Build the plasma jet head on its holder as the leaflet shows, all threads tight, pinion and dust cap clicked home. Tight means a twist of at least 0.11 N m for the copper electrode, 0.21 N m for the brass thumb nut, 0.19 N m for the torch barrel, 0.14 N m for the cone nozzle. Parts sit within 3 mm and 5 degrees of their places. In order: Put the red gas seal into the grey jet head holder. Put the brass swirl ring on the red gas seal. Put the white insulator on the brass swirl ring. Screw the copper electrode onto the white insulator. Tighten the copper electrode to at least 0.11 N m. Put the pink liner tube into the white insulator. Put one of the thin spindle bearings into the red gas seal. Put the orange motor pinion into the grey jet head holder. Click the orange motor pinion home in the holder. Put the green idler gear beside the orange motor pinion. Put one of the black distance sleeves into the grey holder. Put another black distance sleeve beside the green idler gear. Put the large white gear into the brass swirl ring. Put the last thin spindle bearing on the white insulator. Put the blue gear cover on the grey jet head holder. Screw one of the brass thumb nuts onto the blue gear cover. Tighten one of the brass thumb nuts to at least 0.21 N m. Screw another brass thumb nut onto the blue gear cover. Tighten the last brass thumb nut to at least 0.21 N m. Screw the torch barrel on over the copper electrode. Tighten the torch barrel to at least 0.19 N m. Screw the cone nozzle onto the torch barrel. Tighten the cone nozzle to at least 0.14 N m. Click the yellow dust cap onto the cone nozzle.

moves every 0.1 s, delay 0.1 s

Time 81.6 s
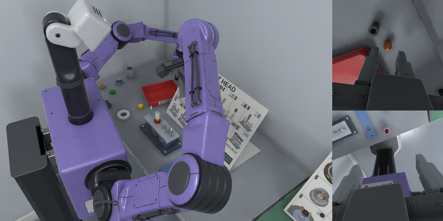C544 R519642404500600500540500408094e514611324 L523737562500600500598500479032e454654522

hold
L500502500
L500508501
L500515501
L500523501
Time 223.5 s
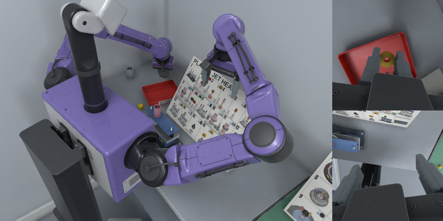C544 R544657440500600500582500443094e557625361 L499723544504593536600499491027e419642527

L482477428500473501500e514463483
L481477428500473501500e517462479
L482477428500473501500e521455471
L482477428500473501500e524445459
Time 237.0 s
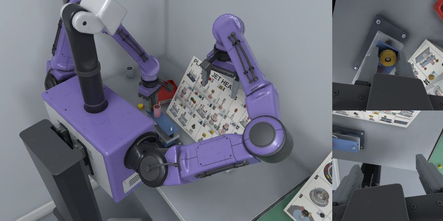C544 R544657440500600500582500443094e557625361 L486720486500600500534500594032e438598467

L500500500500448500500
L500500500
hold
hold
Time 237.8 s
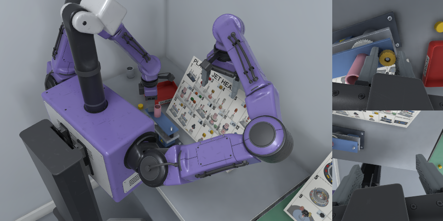C544 R544657440500600500582500443094e557625361 L486720486500600500489500599032e440598461

hold
hold
hold
L500500499500504500500
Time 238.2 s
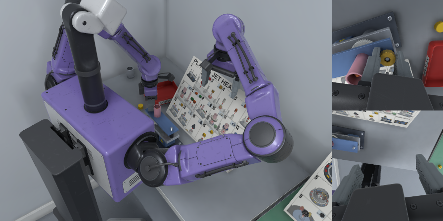C544 R544657440500600500582500443094e557625361 L486720486500600500489500599026e440598461

L500500499500522500500
L500500499500543500500e492498522
L500500499500560500500
L500500499500568500500
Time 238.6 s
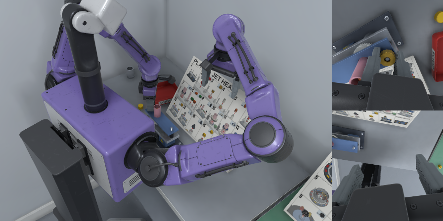C544 R544657440500600500582500443094e557625361 L486720486500600500524500597026e439598466

L500500500500572500500e486501537
L500500500500573499500
L500500500500573499500
L500500500499573499500e485507541
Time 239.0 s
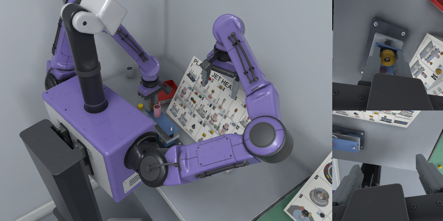C544 R544657440500600500582500443094e557626361 L486720486500600500590500543026e435599477

L500500500499572500500e485509542
L500500500500572500500
L500500500500572500500e484515544
L500500500500572500500
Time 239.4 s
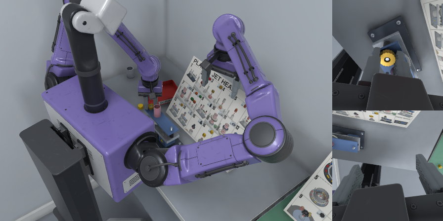C544 R544657440500600500582500443094e557625361 L486720486500600501594500466026e430602489

L500500500499572500500
L500500500499572500500e485524542
L500500500499572500500
L500500500500572500500e486528538
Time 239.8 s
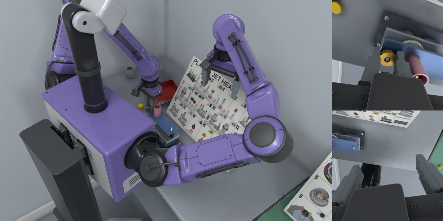C544 R544657440500600500582500443094e557625361 L486720486500600500551500414026e426608502

L500500500500572500500
L500500500500572500500
L500500500500572500500e489530530
L500500500500572500500
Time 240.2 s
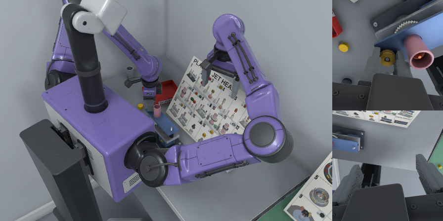C544 R544657440500600500582500443094e557626361 L486720486500600500474500403026e422617512

L500500500500572500500
L500500500500572500500e491529523
L500499500499572500500
L500499500499572500500
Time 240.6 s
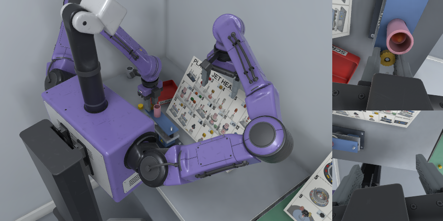C544 R544657440500600500582500443094e557625361 L486720486500600500413500450026e419626520

L500499500499572500500e493527516
L500499500500572500500
L500499500500573500500e495526513
L500499500500573500500
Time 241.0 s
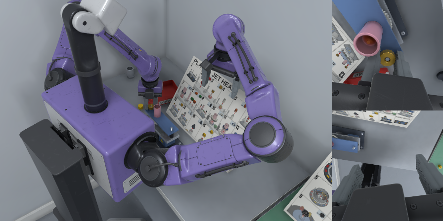C544 R544657440500600500582500443094e557626361 L486720486500600500404500526026e418634524

L500499500500573500500
L500499500500572500500e497523509
L500499500500572500500
L500499500500572500500
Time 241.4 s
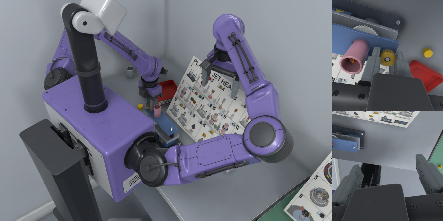C544 R544657440500600500582500443094e557625361 L486720486500600500451500587026e417641527

L500499500499572500500e496522507
L500499500499569500500
L500499500500551500500
hold
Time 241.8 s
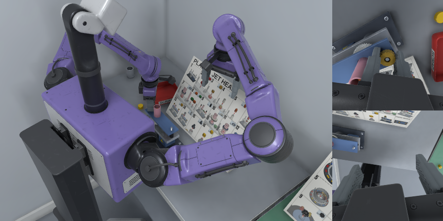C544 R544657440500600500582500443094e557626361 L486720486500600500522500598026e416647529

hold
hold
hold
hold
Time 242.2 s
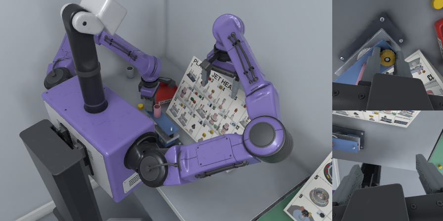C544 R544657440500600500582500443094e557626361 L486720486500600500532500595026e416648529

L500499500500500500510
L500499500500500500506
hold
hold
L499500500500497500500
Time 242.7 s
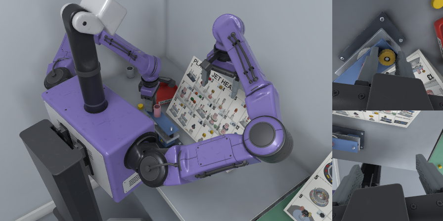C544 R544657440500600500582500443094e557626361 L486720486500600500532500595032e416648529

L499500500500478500500
L500500500500457500500e500490498
L500500500500440500500
L500500499500432500500
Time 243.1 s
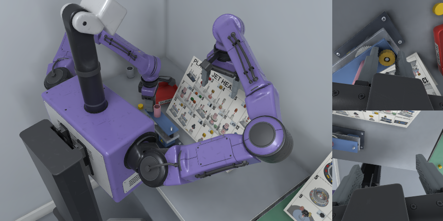C544 R544657440500600500582500443094e557626361 L486720486500600500506500600032e416645529

L500500500500429500500e502481494
L500500500500428500500
L500500500500428500500
L500499500500428500500e503478491
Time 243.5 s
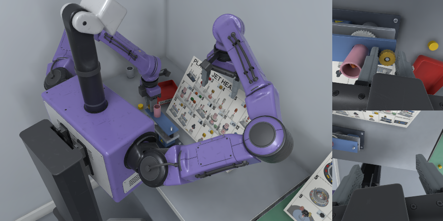C544 R544657440500600500582500443094e557625361 L486720486500600500428500569032e417639527

L500499500500428500500
L500499500500428500500e504478489
L500500500500427500500
L500500500500427500500e505476486
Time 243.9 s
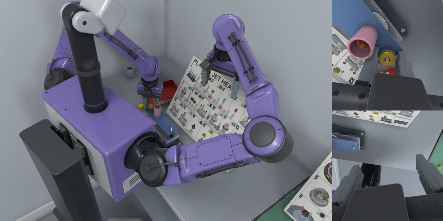C544 R544657440500600500582500443094e557625361 L486720486500600500400500498032e418632523

L500500500500428500500
L500499500500428500500e506474483
L500499500500428500500
L500499500500427500500e508473479
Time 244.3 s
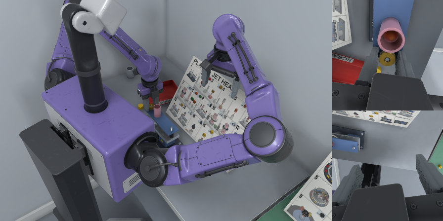C544 R544657440500600500582500443094e557625361 L486720486500600500424500434032e420623518

L500500500500427501500
L500500500500428501500
L500499501500428500500e510472471
L500499500500428500500
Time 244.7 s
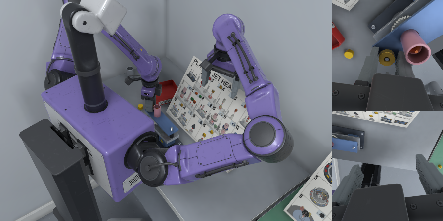C544 R544657440500600500582500443094e557625361 L486720486500600500504500400032e423614510

L500499500500428500500e511475467
L500500500500428500500
L500500500500428500500e513478463
L500499500500427500500
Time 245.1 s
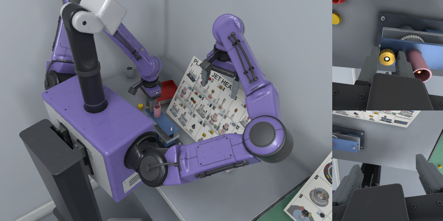C544 R544657440500600500582500443094e557625361 L486720486500600500566500425032e427606498

L500499501500427500500
L500499501500428500500e514484460
L501500501500428500500
L501500500500428500500e514490462
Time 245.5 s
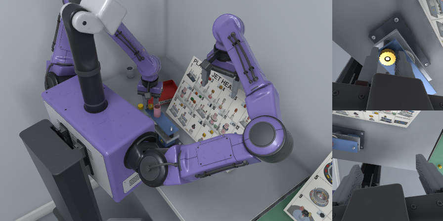C544 R544657440500600500582500443094e557625361 L486720486500600499600500505032e432600486

L500500500501428500500
L500500500501428500500e513494463
L500499500501428500500
L500500500500428500500
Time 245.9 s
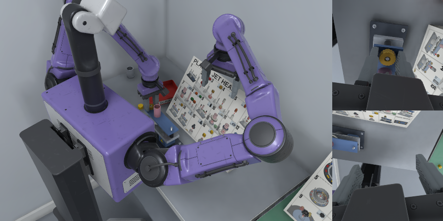C544 R544657440500600500582500443094e557625361 L486720486500600500574500568032e436598473

L500500500500428500500
L500500500500432500500
L500500501500450500500
hold
